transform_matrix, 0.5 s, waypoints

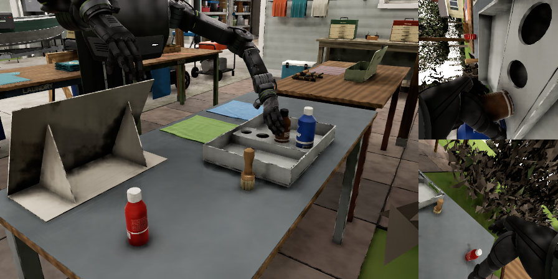R 440 -361 1140, 0 0 -100, 100 0 0, 81, tips 13 -10 103, 18 89 104, 3 89 105, -11 90 102, -24 88 86. L 592 169 884, 73 4 -68, -5 100 0, 73, tips 12 3 105, 17 -82 106, 4 -82 105, -11 -82 102, -23 -80 90. Base. Camera 979 -810 1260, -54 76 -37, 82 58 0
right matrix: 0.000 1.000 -0.002 0.440 1.000 0.000 0.002 -0.361 0.002 -0.002 -1.000 1.140; gripper: 0.081; thumb: 0.013 -0.010 0.103; index: 0.018 0.089 0.104; middle: 0.003 0.089 0.105; ring: -0.011 0.090 0.102; little: -0.024 0.088 0.086
left matrix: -0.681 -0.053 0.730 0.592 -0.036 0.999 0.039 0.169 -0.731 0.000 -0.682 0.884; gripper: 0.073; thumb: 0.012 0.003 0.105; index: 0.017 -0.082 0.106; middle: 0.004 -0.082 0.105; ring: -0.011 -0.082 0.102; little: -0.023 -0.080 0.090
base: 0.000 0.000 0.000

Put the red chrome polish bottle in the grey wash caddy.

right matrix: 0.000 1.000 -0.001 0.440 1.000 0.000 0.001 -0.360 0.001 -0.001 -1.000 1.140
left matrix: -0.689 -0.055 0.723 0.506 -0.035 0.998 0.043 0.188 -0.724 0.004 -0.689 0.949; little: -0.023 -0.082 0.089
